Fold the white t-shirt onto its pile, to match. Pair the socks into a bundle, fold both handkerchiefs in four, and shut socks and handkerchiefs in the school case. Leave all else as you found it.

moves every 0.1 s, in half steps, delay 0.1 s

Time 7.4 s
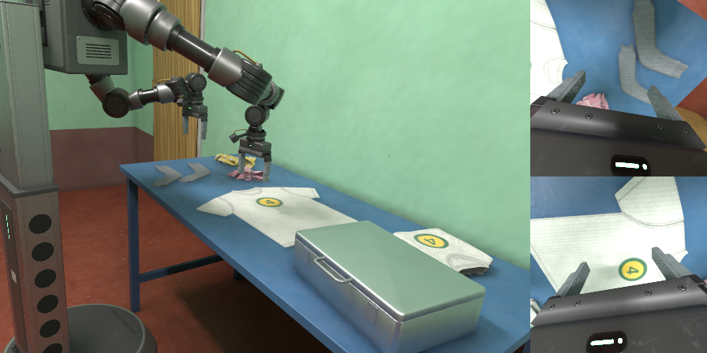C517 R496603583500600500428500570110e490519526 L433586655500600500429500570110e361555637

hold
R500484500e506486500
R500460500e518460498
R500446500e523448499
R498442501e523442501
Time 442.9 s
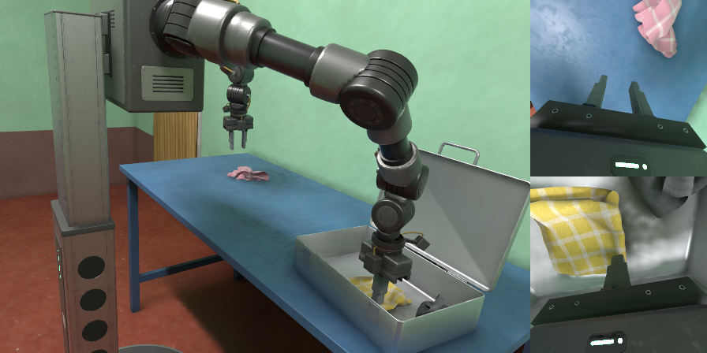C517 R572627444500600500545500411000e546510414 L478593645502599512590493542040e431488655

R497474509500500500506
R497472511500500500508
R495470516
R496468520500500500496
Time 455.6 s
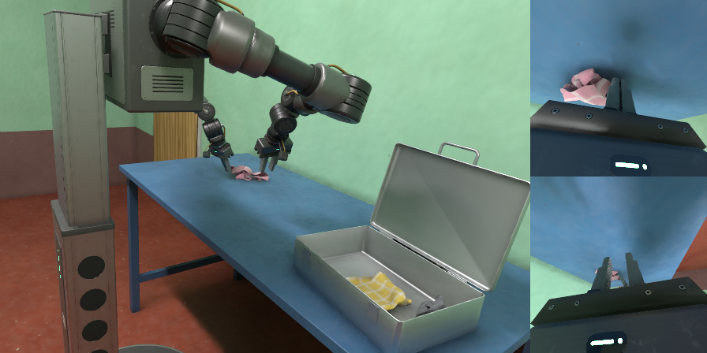C517 R507593574484587546413509452025e549521488 L468626684532590530434499575001e401519657

L497470497501504502500e492472509
L497468497501504502500e492474509
L497470497501506502500
L497470497
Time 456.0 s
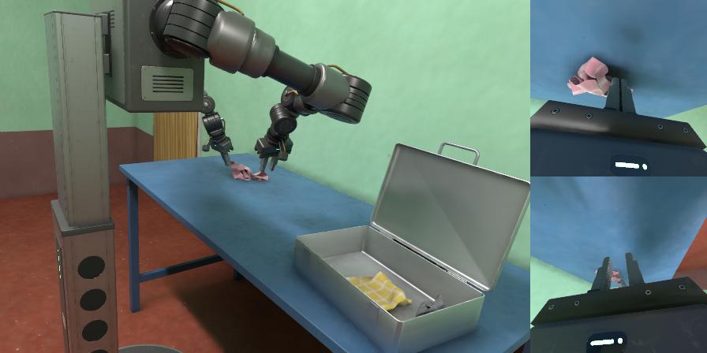C517 R507593574484587546413509452025e549522488 L467621683532590529436497577001e399515658

L499468496501504502500
L497468497501504502500
L497470497501506502500
L497470497
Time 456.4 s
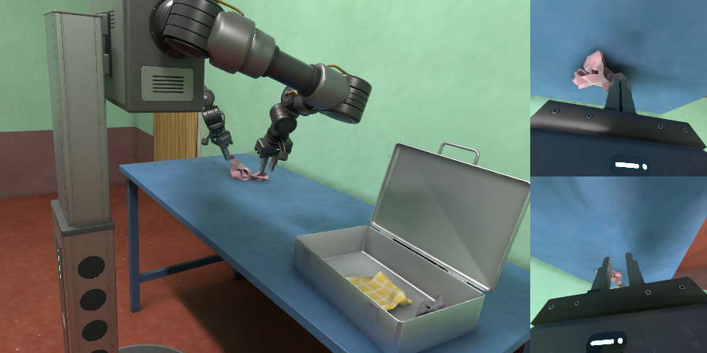C517 R507593574484587546413509452025e549522488 L466614683532590529439496579001e396511660

L496470495501504502500
L499472496501504502500
L499482498
hold
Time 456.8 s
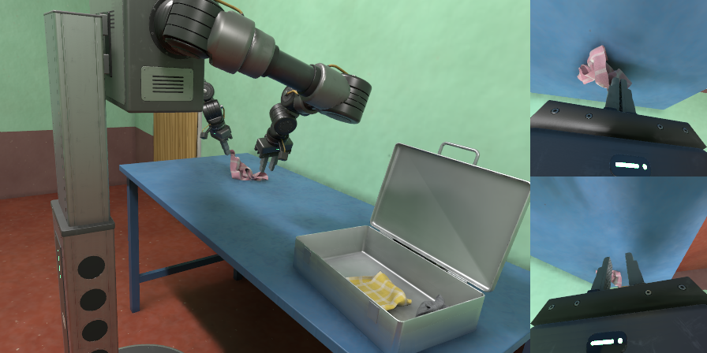C517 R507593574484587546413509452025e549522488 L466608682532590528441495581001e393508660

hold
hold
hold
R501500497 L499472498500504500500
L501446497500506500500e485466505
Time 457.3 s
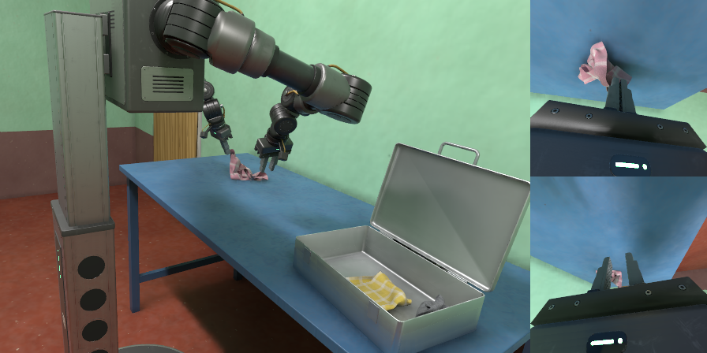C517 R507593574484587546413509452025e549522488 L466608682532590528441495581001e393507660

R503498495 L501436497500506500500
R503498495 L501438496500508500500
R503500495 L500442494499508503500
R503500497503500501500 L502442493499510503500
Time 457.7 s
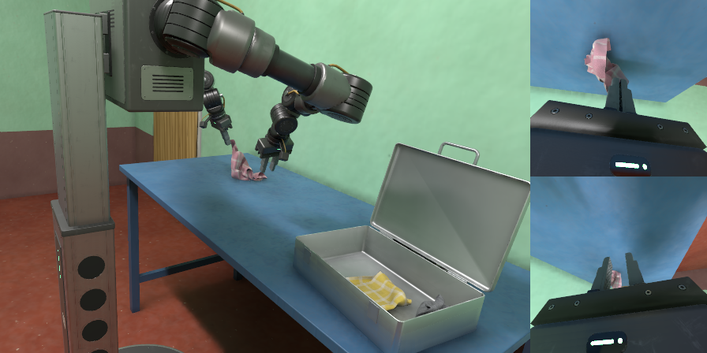C517 R508593573484587546413509452025e549521488 L466596681533590527445495584001e389501661

R503498495 L502444493500510500500
R503498495 L501444491500510500500
R503498495 L501444489500512500500
R504498494 L503444489498512501500
